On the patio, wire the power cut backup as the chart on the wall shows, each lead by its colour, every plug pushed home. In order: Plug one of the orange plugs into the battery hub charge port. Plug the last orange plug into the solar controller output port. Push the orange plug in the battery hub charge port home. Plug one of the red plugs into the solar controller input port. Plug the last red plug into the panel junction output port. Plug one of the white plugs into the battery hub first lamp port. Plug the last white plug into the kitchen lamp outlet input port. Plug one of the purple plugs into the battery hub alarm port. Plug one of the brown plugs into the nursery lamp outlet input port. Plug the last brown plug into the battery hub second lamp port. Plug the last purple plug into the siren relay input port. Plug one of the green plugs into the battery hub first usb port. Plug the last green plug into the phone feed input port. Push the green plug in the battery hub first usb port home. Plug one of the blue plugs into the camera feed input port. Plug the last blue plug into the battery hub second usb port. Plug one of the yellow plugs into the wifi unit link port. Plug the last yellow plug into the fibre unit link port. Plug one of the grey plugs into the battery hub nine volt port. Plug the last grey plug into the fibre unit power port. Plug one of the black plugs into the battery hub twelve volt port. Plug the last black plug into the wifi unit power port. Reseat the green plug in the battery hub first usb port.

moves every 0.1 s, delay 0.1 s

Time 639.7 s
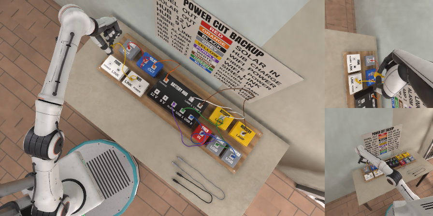C581 R441742361535586463500539592000t524552654i527579656m509564589r485561579l469560572e399689255

R507503511503511490500
R506507510502512489500
R502512507501511489500
R500518503500511489500
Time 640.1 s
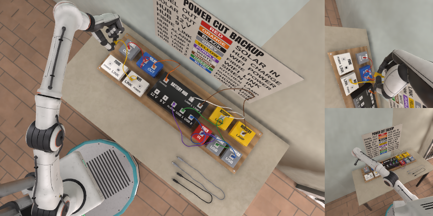C581 R444743366540582459522534591000t524552654i527579656m509564589r485561579l469560572e396696261

R497523500499511488500
R496527498498510488500
R495526498498509487500
R496525497499508487500
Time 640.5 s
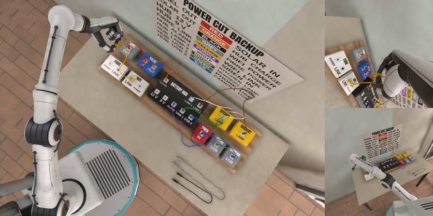C581 R444752366546574451542530586000t524552654i527579656m509564589r485561579l469560572e392701265

R495525496499507487500
R495527494499507486500
R495529494500505485500
R494530493500504485500t503509497
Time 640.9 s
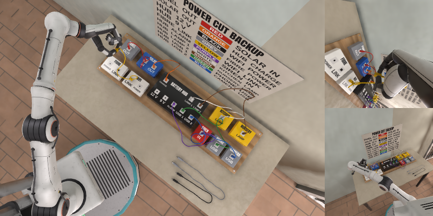C581 R442763364554565446557520580000t524552654i527579656m509564589r485561579l469560572e387705268

R493532491498502485500
R492534489497501486500
R492534488498499487500
R491533487498498488500
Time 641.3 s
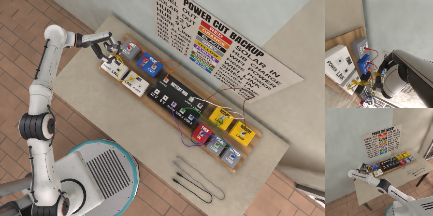C581 R440776360565551443562508578000t525552654i527579657m509564589r485561579l469560572e381708270

R491531486498497488500
R492528488498497490500
R494521490498498493500
R497514493499499495500
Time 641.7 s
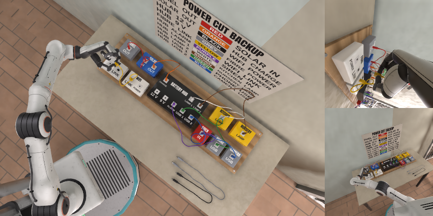C581 R437788356574539445559500580000t525552654i527579657m509564589r485561579l469560572e377711271

R499506496
hold
hold
R500501499
hold
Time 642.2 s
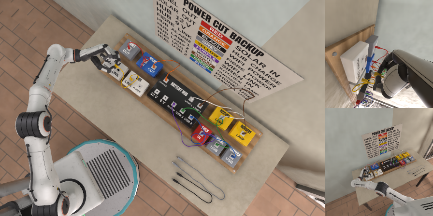C581 R436790354576536446559498581000t525552654i527579657m509564589r485561579l469560572e376713271

R500502499
R500503499
R499504499
R499506500
R500508500
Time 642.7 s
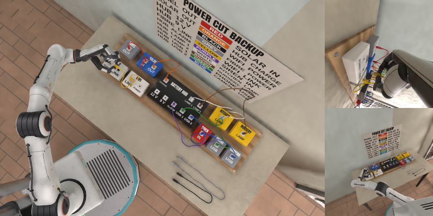C581 R436791354576536445559498581000t525552654i527579657m509564589r485561579l469560572e376713272

R500509499
R500509499
R500510499501500499500
R500509499
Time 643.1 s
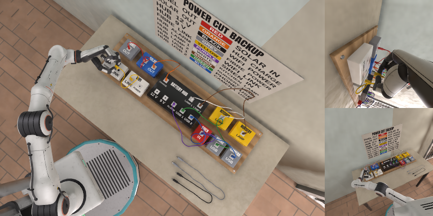C581 R436795355576536445559498581000t525552654i527579657m509564589r485561579l469560572e375716272

R500507499
R500505499
R501504499
hold
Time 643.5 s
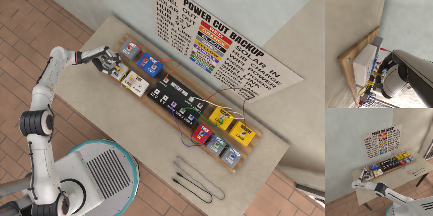C581 R436798355576536446559497581000t525552654i527579657m509564589r485561579l469560572e375718273

R500501499
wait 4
R501501500
hold
R501502500
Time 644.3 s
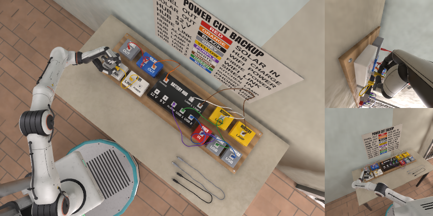C581 R436798355576536446559497581000t525552654i527579657m509564589r485561579l469560572e375718273

hold
R500501499
R500501499
R500502499
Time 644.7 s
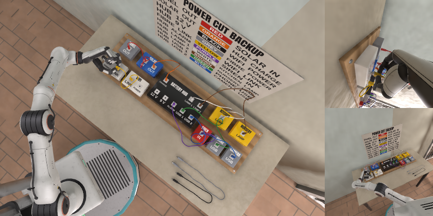C581 R436799355576536446559497581000t525552654i527579656m509564589r485561579l469560572e375719274

R500502500
R500502500
R500502499
hold
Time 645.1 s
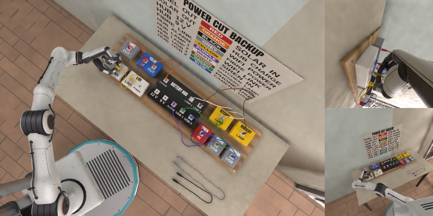C581 R436799355576536446559497581000t525552654i527579657m509564589r485561579l469560572e375720274

R500502499
R500502499
R500503499
hold
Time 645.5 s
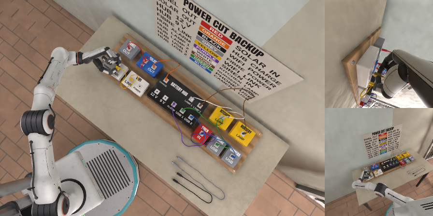C581 R436800355576536446559497581000t525552654i527579657m509564589r485561579l469560572e375720274

R500503499
hold
R500503499
hold
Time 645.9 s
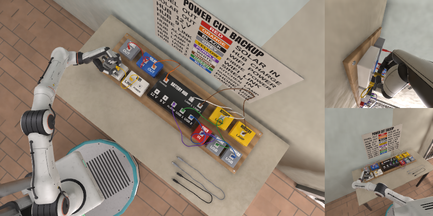C581 R436800355576536446559497581000t525552654i527579657m509564589r485561579l469560572e375720274

R500500499
hold
hold
R500500499
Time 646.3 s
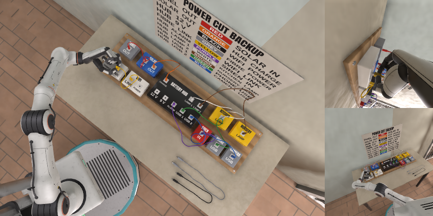C581 R436801355576536446559497581000t525552654i527579657m509564589r485561579l469560572e375720274

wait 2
Rt502511495i501490495r500501500
R500503498t503515493i502486493l500499501
R501505498t503516492i502486492
R501508498500501500500i503485492
